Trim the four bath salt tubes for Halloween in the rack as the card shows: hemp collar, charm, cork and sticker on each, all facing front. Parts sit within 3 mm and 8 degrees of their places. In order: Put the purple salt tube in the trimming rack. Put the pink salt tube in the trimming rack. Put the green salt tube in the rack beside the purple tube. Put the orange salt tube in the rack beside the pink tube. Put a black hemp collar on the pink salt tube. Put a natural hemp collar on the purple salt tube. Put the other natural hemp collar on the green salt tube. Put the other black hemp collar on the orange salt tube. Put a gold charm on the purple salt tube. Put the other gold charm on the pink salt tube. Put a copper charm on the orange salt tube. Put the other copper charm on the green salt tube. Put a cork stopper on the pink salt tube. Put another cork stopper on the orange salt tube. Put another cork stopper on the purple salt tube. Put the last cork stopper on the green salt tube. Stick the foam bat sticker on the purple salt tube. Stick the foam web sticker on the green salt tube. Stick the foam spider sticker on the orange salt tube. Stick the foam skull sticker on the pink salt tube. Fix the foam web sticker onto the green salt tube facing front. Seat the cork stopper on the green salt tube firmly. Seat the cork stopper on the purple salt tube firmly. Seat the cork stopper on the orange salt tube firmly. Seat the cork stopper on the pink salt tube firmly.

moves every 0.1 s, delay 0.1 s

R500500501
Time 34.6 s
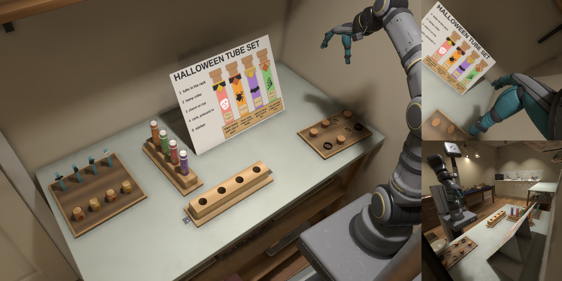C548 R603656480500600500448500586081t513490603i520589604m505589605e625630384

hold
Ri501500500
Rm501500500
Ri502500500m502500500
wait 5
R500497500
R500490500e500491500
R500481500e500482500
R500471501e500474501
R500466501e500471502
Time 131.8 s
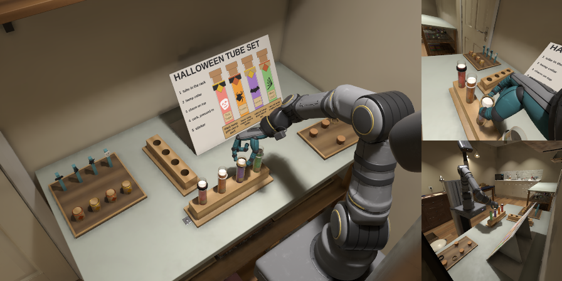C548 R530705414480586454409502542016t513519604i512557605m505537553e588617370

R500502501
hold
hold
Rt500506499i501494499
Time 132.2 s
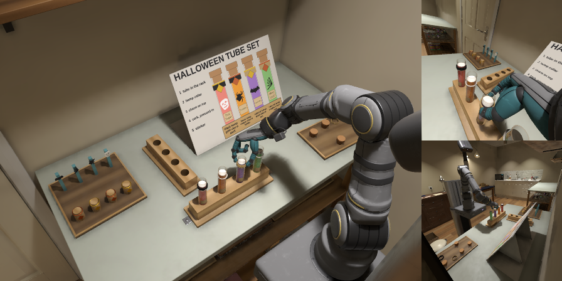C548 R530706414480586454409502542016t512519604i512557605m505537553e588618371

Rt500502500i500498500
R501499500t500499500i500501500
Rt500499500i500501500
Rt500498500i500502500
R500500500t500498500i500502500
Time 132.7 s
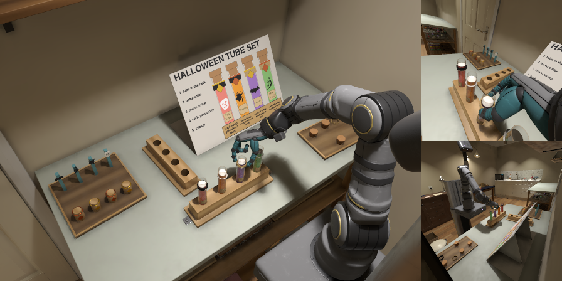C548 R531706414480586454409502542018t512517604i512559606m505537553e588618371

Rt500494500i500507500m500500501
Rt500494500i500508500m500499505
Rt501496500m500499506
Rm500499506
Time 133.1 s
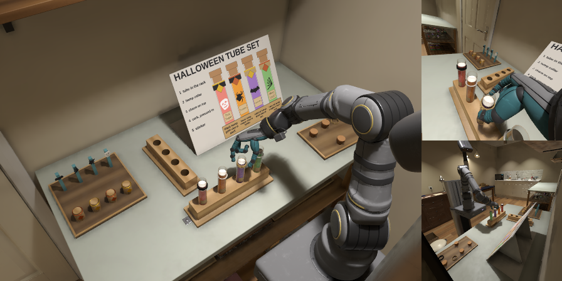C548 R530706414480586454409502542027t512512605i512565606m505537556e588618371

Rm500500505
hold
Ri501500500
hold
R500497501m500500501
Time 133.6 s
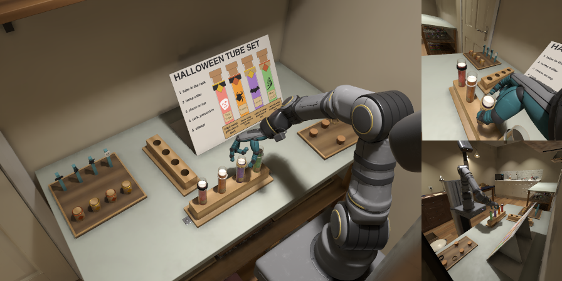C548 R530706414480586454409502542028t513511604i513567606m505536562e588618371

R500487501
R502476502501501500500
R511472508501505500500
R523475517502511499500
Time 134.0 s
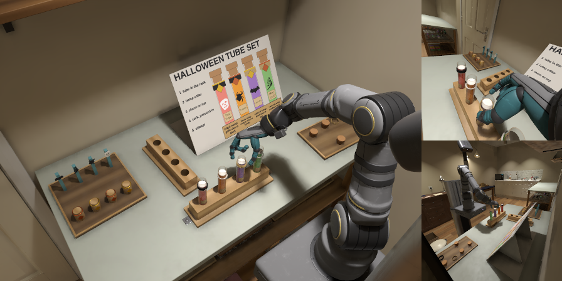C548 R531702415480587454409501542028t513511604i513567606m505536562e588617369

R536484527502517499500
R546492534503521498500
R553499537503524498500
R556504538503525498500
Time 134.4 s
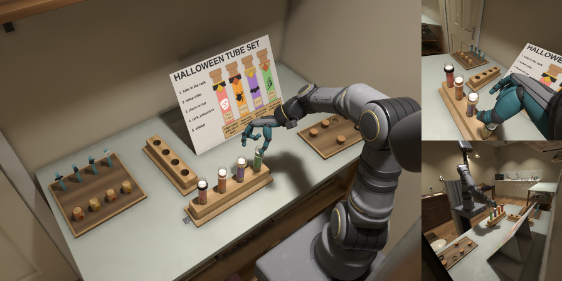C548 R541697422474588460418501557028t513511604i513567606m505536562e589615364

R557508540503526497500
R557512541503526497500
R556514542503526496500
R556515541503526496500
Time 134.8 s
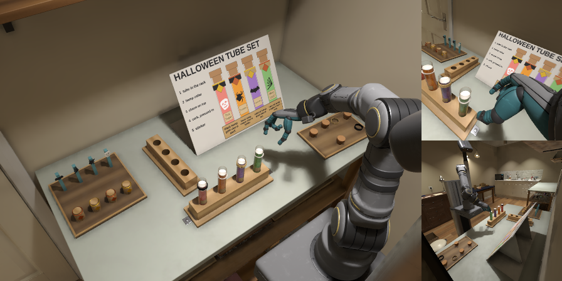C548 R557699434467590471436501577028t513511604i513567606m505536562e592615364

R555515541502526496500
R554515541502526496500
R554516540502526496500
R553518539502526496500
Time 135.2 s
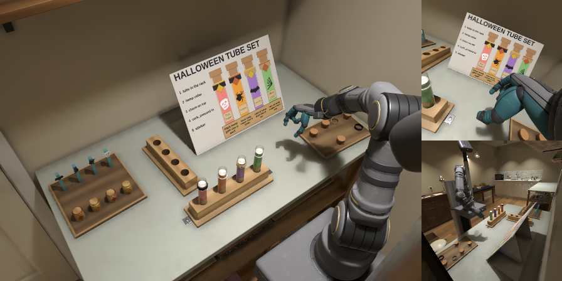C548 R574704447464591482459501591028t513511604i513567606m505536562e595617368

R554518539502526496500
R554518539502526496500
R555518540501526495500e514513523
R554520540501526495500
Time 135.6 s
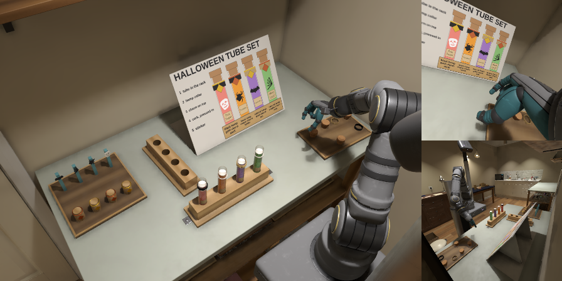C548 R588709458464593492481501598028t513511604i513567606m505536562e598620375

R553521540501526495500
R552522539501526495500
R551523539500526496500
R551523539500526495500
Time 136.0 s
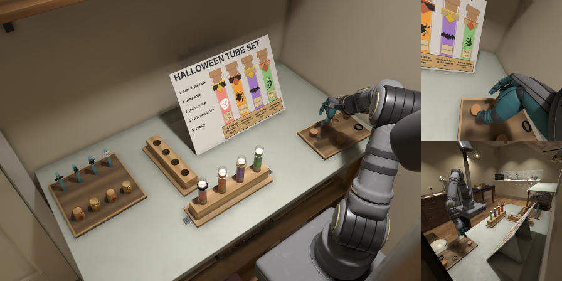C548 R606716471468595503511501599028t513511604i513567606m505536562e602625383

R549525539500526496500
R545527536500525495500
R535528531500522496500
R524526525500517496500
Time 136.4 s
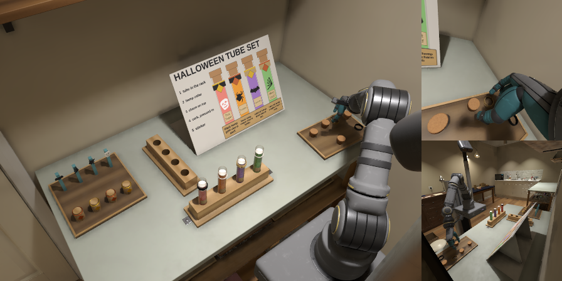C548 R620722482472596509534501594028t513511604i513567606m505536562e603633392

R513518517500511498500
R505510510
hold
hold
